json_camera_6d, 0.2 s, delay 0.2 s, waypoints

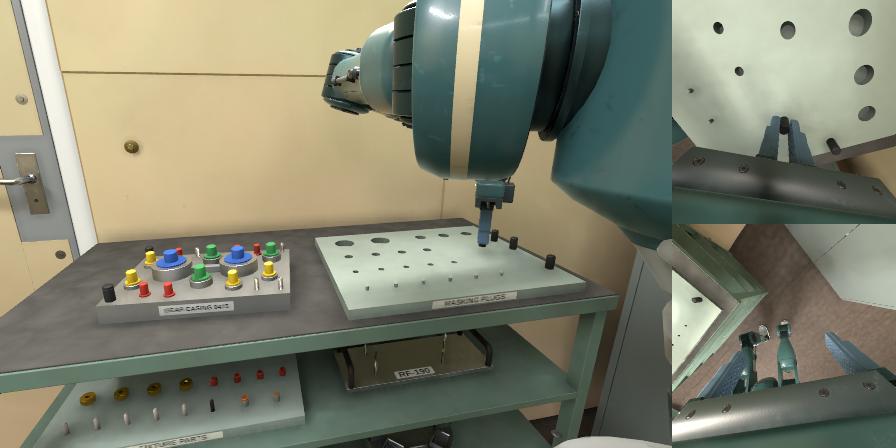R 584 -89 429, 1 96 29, 94 9 -33, 110. L 305 26 733, 1 96 29, 36 -27 89, 13. Base. Camera 292, -1 -96 -29
{"right": {"position": [0.584, -0.089, 0.429], "rotation": [0.345, -0.272, 0.898, 0.938, 0.091, -0.333], "gripper": 0.110}, "left": {"position": [0.305, 0.026, 0.733], "rotation": [-0.934, -0.093, 0.344, 0.357, -0.272, 0.894], "gripper": 0.013}, "base": [0.000, 0.000, 0.000]}

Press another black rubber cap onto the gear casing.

{"right": {"position": [0.584, -0.089, 0.429], "rotation": [0.345, -0.273, 0.898, 0.938, 0.091, -0.333], "gripper": 0.110}, "left": {"position": [0.189, -0.013, 0.714], "rotation": [-0.934, -0.095, 0.344, 0.357, -0.270, 0.894], "gripper": 0.011}, "base": [0.000, 0.000, 0.000]}
